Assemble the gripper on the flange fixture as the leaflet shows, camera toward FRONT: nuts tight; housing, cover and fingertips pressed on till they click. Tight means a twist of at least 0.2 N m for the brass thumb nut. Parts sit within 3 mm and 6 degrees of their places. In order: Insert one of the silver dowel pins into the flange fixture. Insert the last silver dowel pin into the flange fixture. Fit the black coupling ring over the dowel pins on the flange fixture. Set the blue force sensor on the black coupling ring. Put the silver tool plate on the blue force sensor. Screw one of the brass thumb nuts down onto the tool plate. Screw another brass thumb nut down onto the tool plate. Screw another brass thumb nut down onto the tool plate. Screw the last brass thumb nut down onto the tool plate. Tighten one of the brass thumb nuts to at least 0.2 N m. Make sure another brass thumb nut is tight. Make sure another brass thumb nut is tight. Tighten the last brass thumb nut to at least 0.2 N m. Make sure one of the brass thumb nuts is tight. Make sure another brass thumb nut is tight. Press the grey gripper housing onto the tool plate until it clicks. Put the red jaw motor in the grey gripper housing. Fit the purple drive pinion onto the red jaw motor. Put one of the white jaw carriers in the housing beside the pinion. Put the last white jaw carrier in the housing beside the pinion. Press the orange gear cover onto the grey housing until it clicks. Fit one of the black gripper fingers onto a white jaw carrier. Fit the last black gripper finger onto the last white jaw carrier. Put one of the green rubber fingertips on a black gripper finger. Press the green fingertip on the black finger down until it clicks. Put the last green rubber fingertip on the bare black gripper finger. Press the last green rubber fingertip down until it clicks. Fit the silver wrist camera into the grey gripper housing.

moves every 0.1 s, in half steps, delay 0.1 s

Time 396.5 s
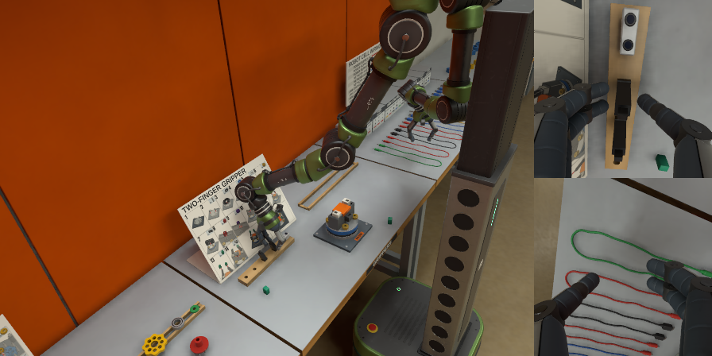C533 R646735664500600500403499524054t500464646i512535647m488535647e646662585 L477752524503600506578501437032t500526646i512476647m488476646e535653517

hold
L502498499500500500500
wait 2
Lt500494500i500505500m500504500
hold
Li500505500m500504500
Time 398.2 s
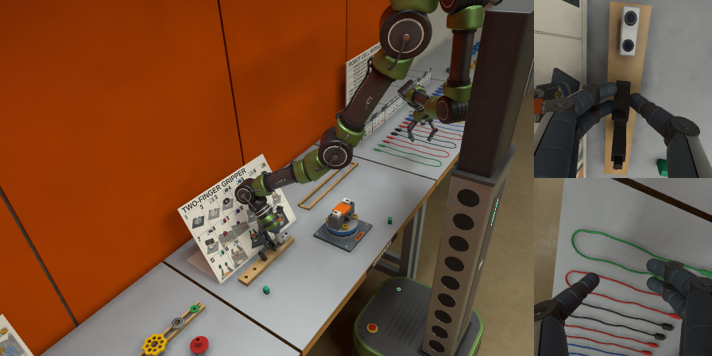C533 R646735664500600500403499524054t500464646i512535647m488535647e646662585 L477753524504600506578501437012t500514646i512485647m488485647e534653517

Lm500503498
Li500506498
hold
hold
L500478500m500504499
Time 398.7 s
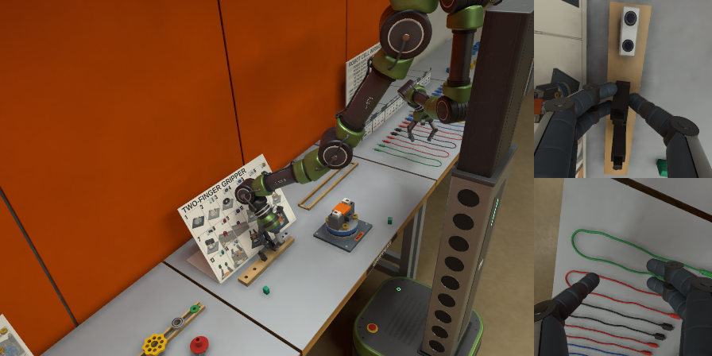C533 R646735664500600500403499524054t500464646i512535647m488535647e646662585 L477753524504600506578501437012t500513646i512485647m488485646e534653517

L501458502
L501446507501506504500t500494498
L505444519502516509500
L517442540502534512500i500507498m500504499
L534440565503554513500t500493497
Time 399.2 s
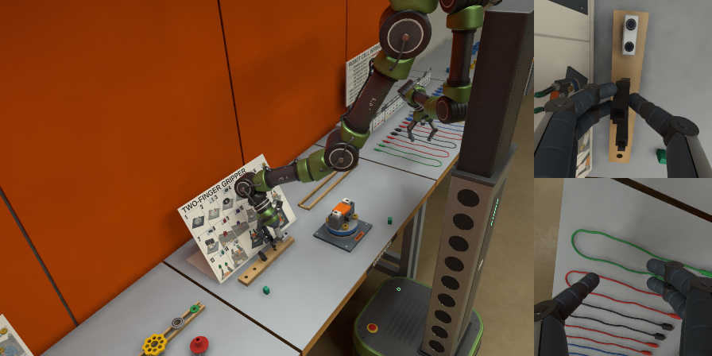C533 R646735664500600500403500524054t500464646i512535647m488535647e646662585 L477745525501600506575503433011t500513646i512485647m488485646e543657517

L558438589502574512500
L580438608500588513500
L598442617497596510500
L609446618495598507500
L616452617494598502500
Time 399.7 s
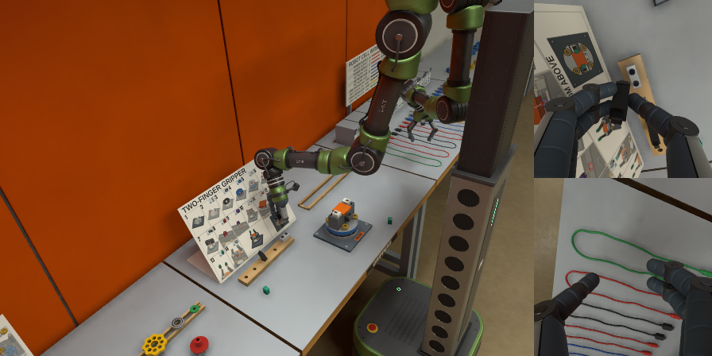C533 R646735664500600500403500524054t500464646i512535647m488535647e646662585 L489733544497600507530507405011t500513645i512485647m488485646e563662517

L619458615493598501500
L618464610493596498500
L616472605493592498500
L602480593493584498500
L586490580494572499500
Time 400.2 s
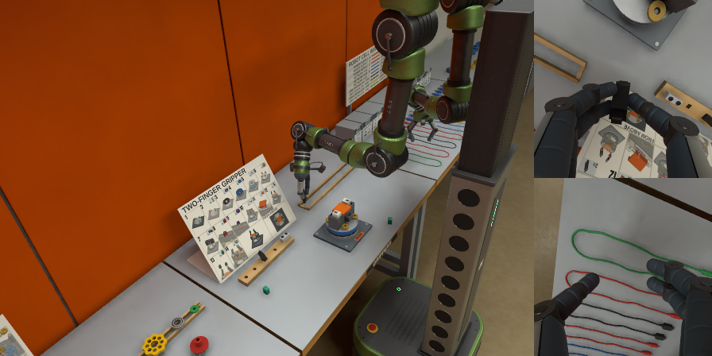C533 R646735664500600500403500524054t500464646i512535647m488535647e646662585 L512725567499600502466502406011t500513645i512485647m488485646e572663514

L562500558497554500500
L542508540499536498500
L525510521500520497500
L512506511502510499500
hold
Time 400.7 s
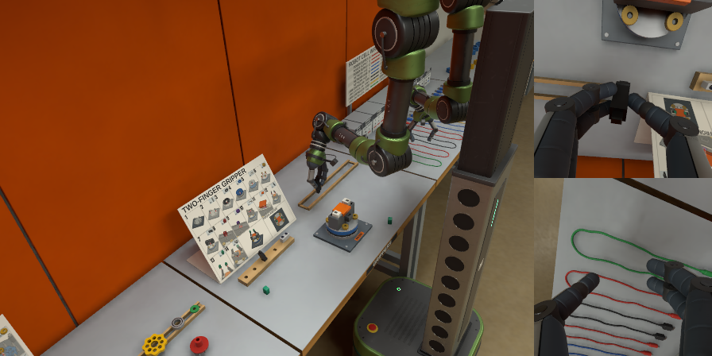C533 R646735664500600500403499524054t500464646i512535647m488535647e646662585 L523726577500600500438500421011t500513645i512485647m488485646e573663514

hold
hold
Lt500495498m500505498
L500498497 B498505500
B495514500
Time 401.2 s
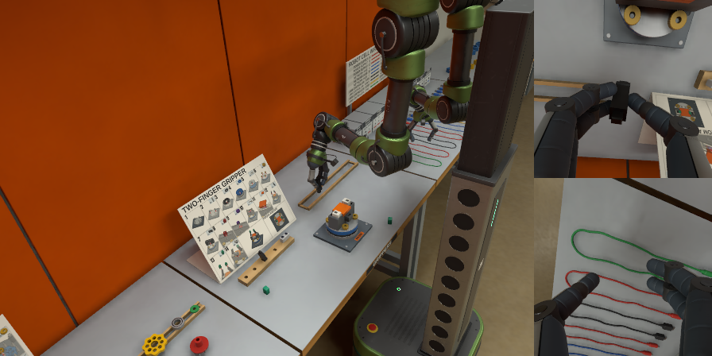C533 R646735664499600500403499524054t500464646i512535647m488535647e646662584 L523726577500600500437500422011t500513645i512485647m488485646e573663514

B492525500
B489534500
B486543500
B483551500
B480558500
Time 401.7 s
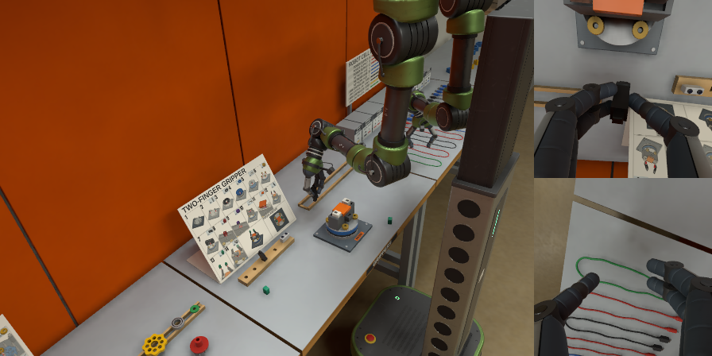C533 R640735645499600500403499524054t500464646i512535647m488535647e639662565 L516726558500600500437500422011t500513645i512485647m488485646e566663495

B479562500
B478565500
B478567500
B477568500
B478566500
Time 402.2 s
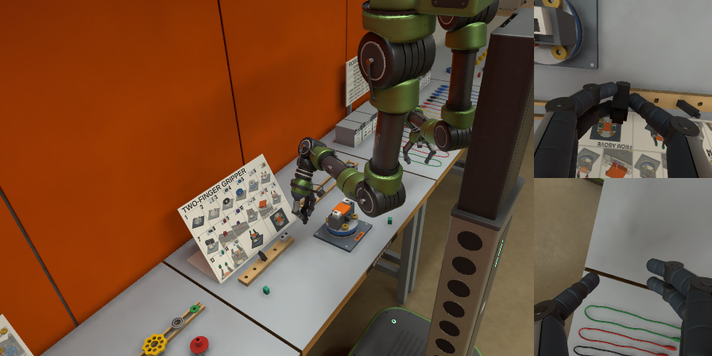C533 R628735612499600500403499524054t500464646i512535647m488535647e627662533 L504726525500600500437500422011t500513645i512485647m488485646e554663462

B479563501
B480558501
B482552500
B485544500
B489535500
